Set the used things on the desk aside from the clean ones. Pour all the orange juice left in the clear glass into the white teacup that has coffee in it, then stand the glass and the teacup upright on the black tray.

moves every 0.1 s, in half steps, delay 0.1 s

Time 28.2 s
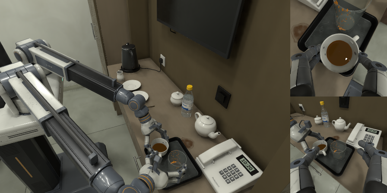C537 R515647341554541574581499442098t500442645i512557647m488557647e465616313 L510677381541583463432500426075t500549645i512456647m488458647e463621417

hold
Lt500486500i500514499m500513499
L498494502t500495500i500505500m500504500
Lt500501500i500499500m500499500
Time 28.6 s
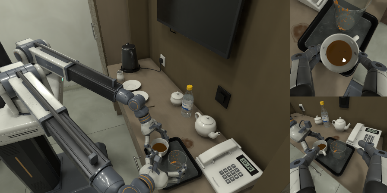C537 R515647341554541574581499442098t500442645i512557647m488557647e465616313 L510677381541583463432500426075t500549645i512456647m488458647e463621417

Lt500502500i500498500m500498500
Lt500503500i500497500m500497500
L498494502t500504500i500496500m500496500
L494484506t500512500i500487500m500486500
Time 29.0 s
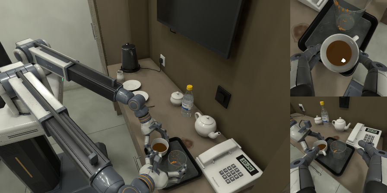C537 R515647341554541574581499442098t500442645i512557647m488557647e465616313 L510676381541583463432500426082t500553645i512453647m488455647e463621417

L488470510t500515500i500486500m500485500
L482448514t500508500
L480428518t500501500
L480410518t500497500
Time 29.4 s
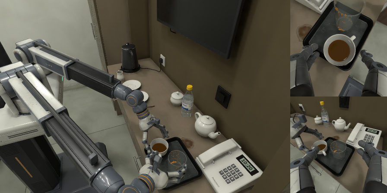C537 R515647341554541574581499442098t500442645i512557647m488557647e465616313 L507669383541583463432500426108t500565646i512440647m488440647e461617418

L480402516
L484404514t500499500
L488414512500502500500
L492436508
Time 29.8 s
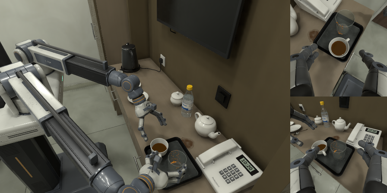C537 R515647341554540574581499442098t500442645i512557647m488557647e465616313 L504651387541583463433500426106t500562646i512439647m488440647e457601422

L494456504
L496476502
hold
hold
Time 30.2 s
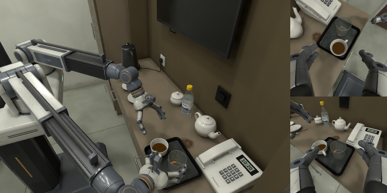C537 R515647341554541574581499442098t500442645i512557647m488557647e465616313 L503643387541583462432500427106t500562646i512439647m488440647e456593423

hold
hold
hold
hold
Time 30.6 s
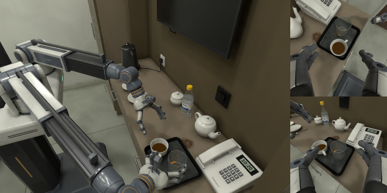C537 R515647341554541574581499442098t500442645i512557647m488557647e465616313 L503643387541583462432500427106t500562646i512439647m488440647e456593423

hold
hold
hold
hold
